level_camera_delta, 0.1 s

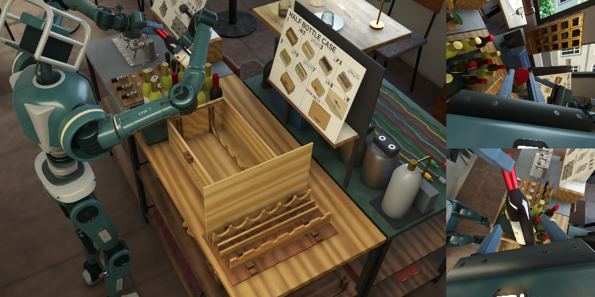R -151 1024 1548, -43 76 48, 56 -19 81, 82. L -254 1004 1609, 80 45 40, 57 -78 -27, 26. Base. Camera 1483, 0 72 70, 100 0 0

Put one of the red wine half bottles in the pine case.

R498503502 L500498500499500497489 B500500500
